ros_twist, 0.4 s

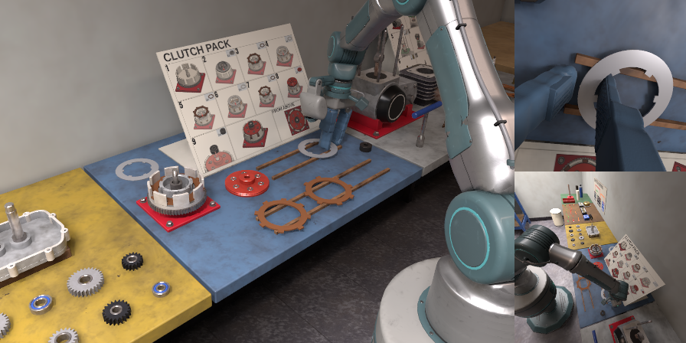R 550 -316 12, 2 15 -99, 10 98 15, 26. Base. Camera -58 589 584, 59 -62 -52, -72 -69 1

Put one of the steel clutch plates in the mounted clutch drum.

twist: {linear: {x: 0.000, y: 0.000, z: 0.001}, angular: {x: 0.00, y: 0.00, z: 0.00}}
gripper: {position: 0.011}
cmd_vel: {linear: {x: 0.000, y: 0.000}, angular: {z: 0.000}}
